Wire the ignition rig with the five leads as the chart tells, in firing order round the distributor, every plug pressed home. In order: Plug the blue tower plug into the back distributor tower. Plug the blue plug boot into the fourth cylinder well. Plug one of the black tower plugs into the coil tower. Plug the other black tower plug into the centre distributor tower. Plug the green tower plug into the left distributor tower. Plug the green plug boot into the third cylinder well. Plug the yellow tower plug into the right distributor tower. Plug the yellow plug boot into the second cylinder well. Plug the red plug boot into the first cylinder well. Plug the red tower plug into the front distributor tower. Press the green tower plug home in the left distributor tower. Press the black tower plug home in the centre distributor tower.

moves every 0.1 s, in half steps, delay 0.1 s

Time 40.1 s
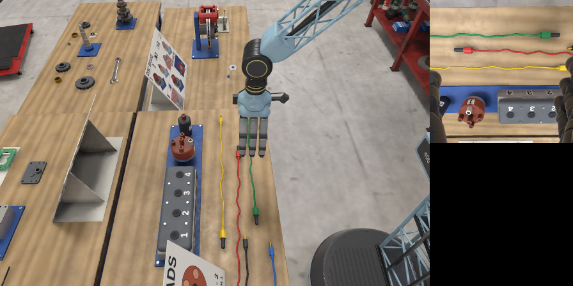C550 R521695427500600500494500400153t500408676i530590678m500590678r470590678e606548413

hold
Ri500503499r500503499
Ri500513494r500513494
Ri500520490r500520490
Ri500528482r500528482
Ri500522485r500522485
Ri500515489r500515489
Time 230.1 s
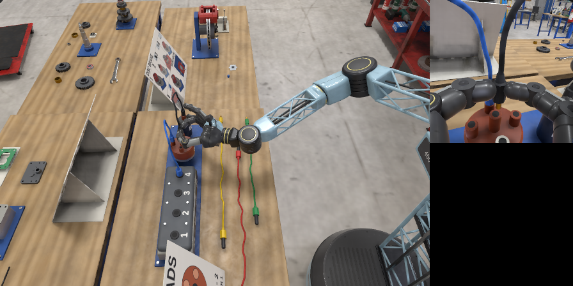C550 R457724458406511532532497595009t500482658i530595676m500513660r470595676e624685479

R499512496501498516500e497520490
R498514494500500513500e491510492
R499510498e489492497
R500508500501500502500e488484501
R498504501e488480503
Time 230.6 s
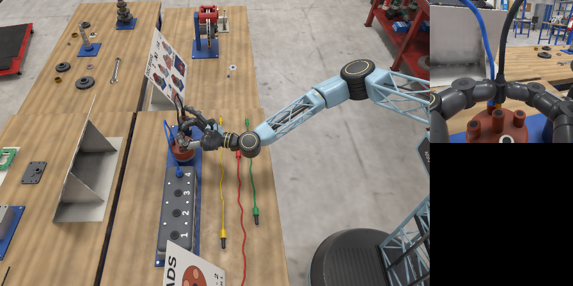C550 R456727457405503531531499595009t500482658i530595676m500513660r470595676e623687478

R500504500
hold
hold
hold
R500502500t500514492m500478485
R502504501t500515492m500477485
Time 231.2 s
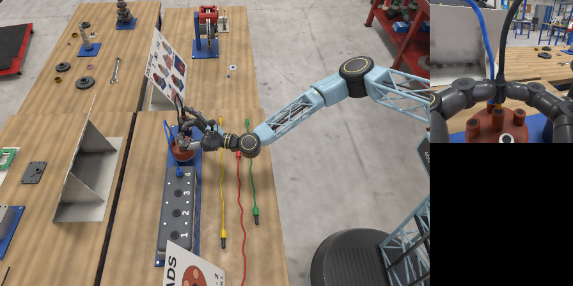C550 R456727457405502531531499595009t500482658i530595676m500513660r470595676e621684479

R502506501
R500508500
R500510500
R500510500
R500508500
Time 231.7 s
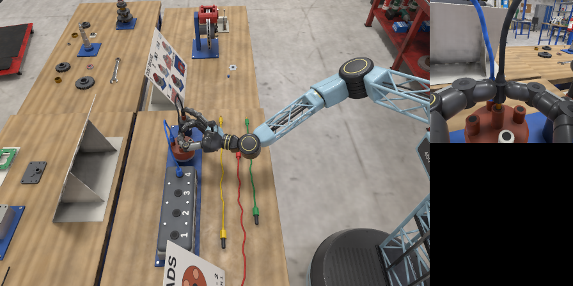C550 R456729457405502531531499595009t500482658i530595676m500513660r470595676e621685478

R498510501
R498512501
R498514501
R498512501
R500512500
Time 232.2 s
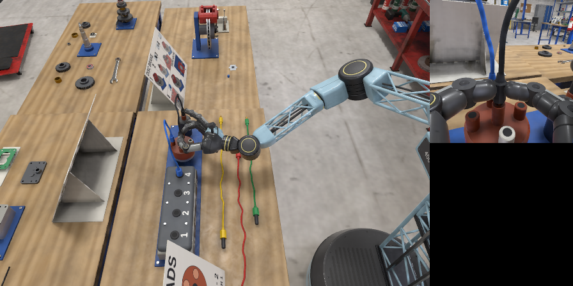C550 R456731457405502531531499595008t500482658i530595676m500513660r470595676e621687477

R500512500
R498512501
R498512501
hold
hold
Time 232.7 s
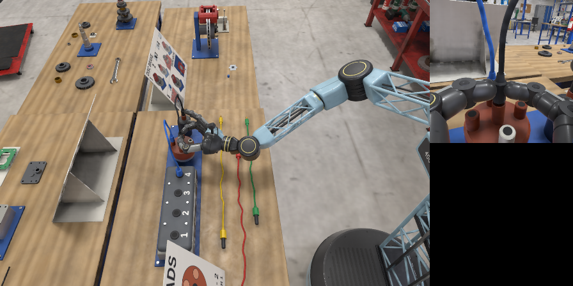C550 R456731457405502531531499595008t500482658i530595676m500513660r470595676e621687477

hold
Rt500516490m500474481
R498510501t500517490m500473481
R498512501
R498514501
R498516501e493496498
R499518502e489488499
R499516502e485482500
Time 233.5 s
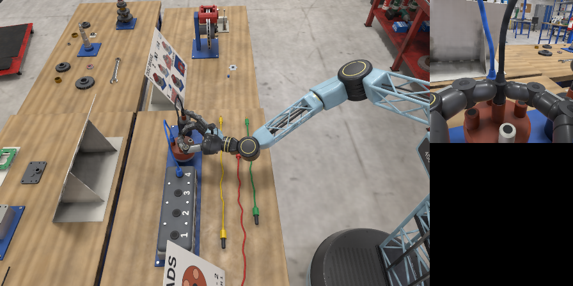C550 R456732457405502531531499595008t500482658i530595676m500513660r470595676e620687477

R497516503e485484498
hold
R497518503t500517489
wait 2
R499512502
R501506502
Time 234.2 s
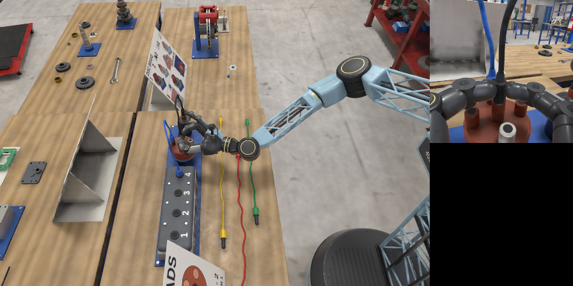C550 R456733457405502531531499595008t500482658i530595676m500513660r470595676e618683477

R502502501
R502496501
R502494499
R502492499
R502490501
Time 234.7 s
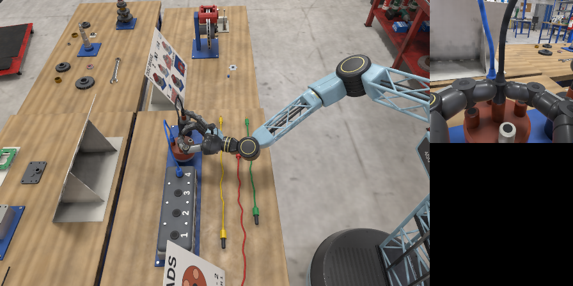C550 R456733457405503531531499595008t500482658i530595676m500513660r470595676e618682478

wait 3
R502496501t500513492m500479487
R502498501t500505497m500492496
Rt500499500m500500501
Rm500501500
R513496496t500499500
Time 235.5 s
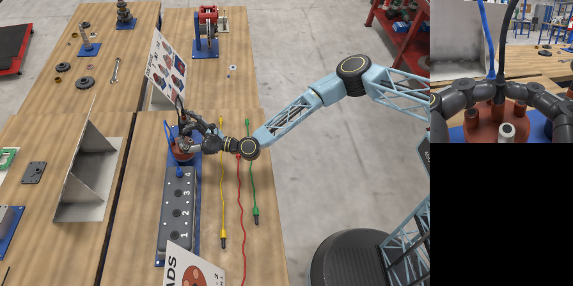C550 R457732457405502531531499595009t500481659i530595676m500513661r470595676e619682478

R526492490m500502499
R545486484499498496500t500497499m500503499
R556480479498494492500t500494499i500514493m500508500r500514493
R572478483495490485500t500492499i500520489m500510500r500517491
R580482489493484477500t500495500i500520488r500517490
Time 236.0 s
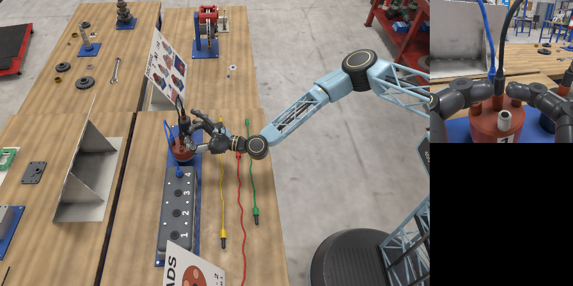C550 R465729455405505530530499595016t500478658i530598675m500517660r470597675e625678482

R576488504494478473500i500515489r500516489
R566496518495474470500i500511491r500513490
R555498532495474470500r500510492
R551496537497472470500r500506495
R544496543500472471500i500502498
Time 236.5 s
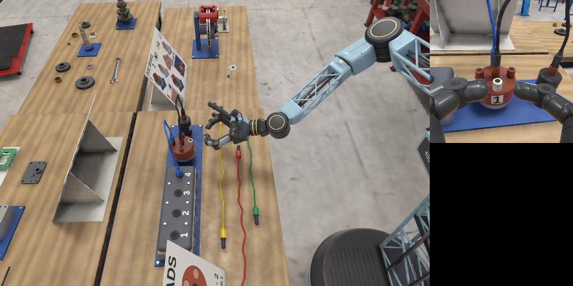C550 R483727456405527513513498599029t500473658i530622659m500524660r470621660e640652491

R540498544500472473500
R536500546502472472500i500501499
R536498546504470472500
R534496544504470472500
R533498542504470472500
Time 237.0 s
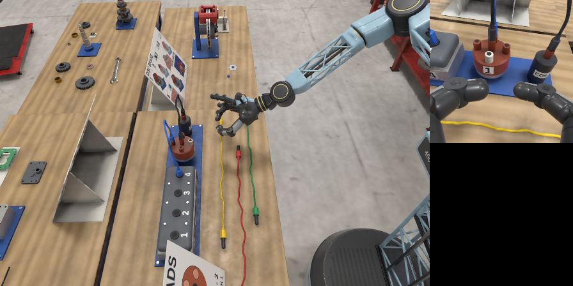C550 R493727467413548491488497599029t500473658i530624657m500525660r470625657e648630492

R531498541507472473500
R528498538509472474500
R527500536512472476500
R527502536512470476500
R525504536512470476500
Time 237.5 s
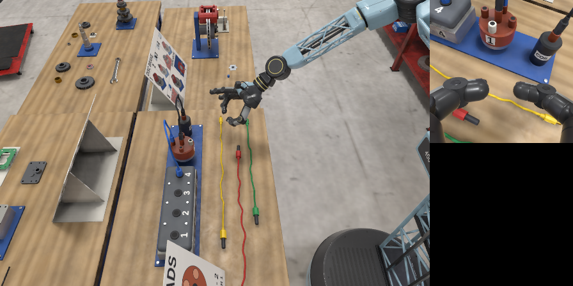C550 R502727477432569474461495592029t500473658i530624657m500525660r470625657e646616489

R523506537514472477500
R523510535515472479500
R523512535515472479500
R523512535517470480500
R520512534518470482500
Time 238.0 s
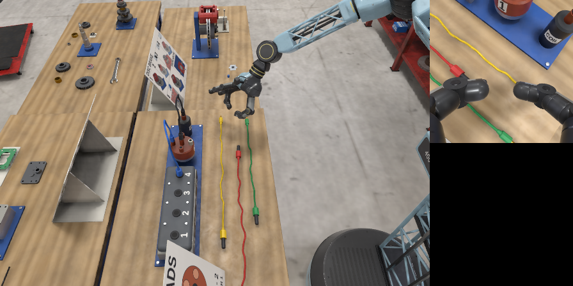C550 R509730486451581469440495580029t500473658i530624657m500525660r470625657e639613487

R519514530518472482500
R520518532520472484500
R519518530521472486500
R521522527521470486500
R521522527523470487500
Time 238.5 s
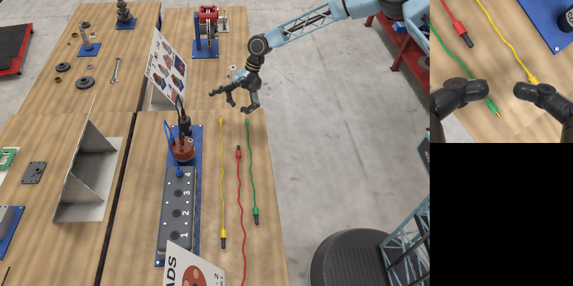C550 R515734494471592473421493561029t500473658i530624657m500525660r470625657e630611484

R520524525523472487500
R519524523524472489500
R518524520524472491500e478494488
R518528518523472493500
R518534520523472493500
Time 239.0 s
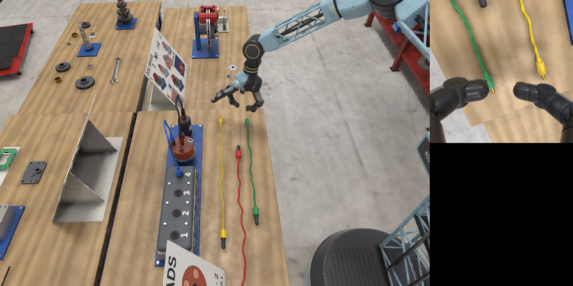C550 R520741501486598488406491534029t500473658i530624657m500525660r470625657e622610480

R518540520525472495500
R517546514526472496500
R515546510522474498500
R513542509518478499500
R511534507515484500500
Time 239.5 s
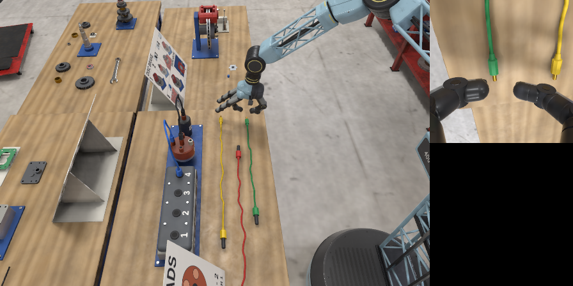C550 R525751506491600503401490510029t500473658i530624657m500525660r470625657e617609478

R507524504511490501500
R504510499506494500500
hold
hold
hold
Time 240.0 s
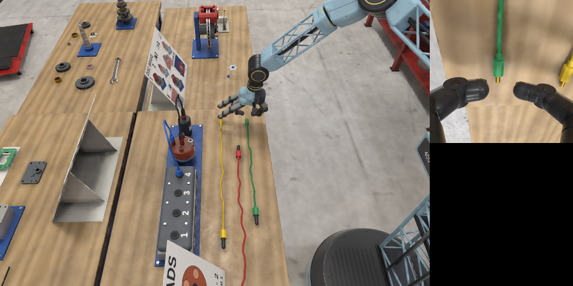C550 R526756507490599510401490501029t500473658i530624657m500525660r470625657e615609476

R499506498
R498512494
R497518490
R497520490
R499528490
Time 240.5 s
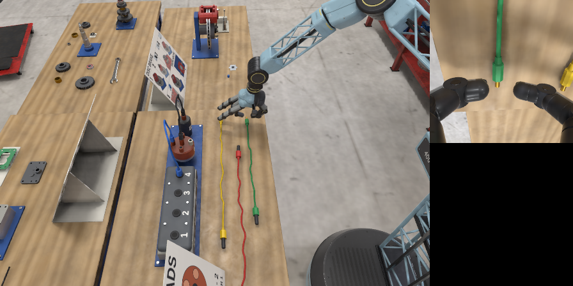C550 R526759506490599510401490501029t500473658i530624657m500525660r470625657e614610476

R500534492e493524504
R501534496
R500528500
R500522500501498502500
R500516500
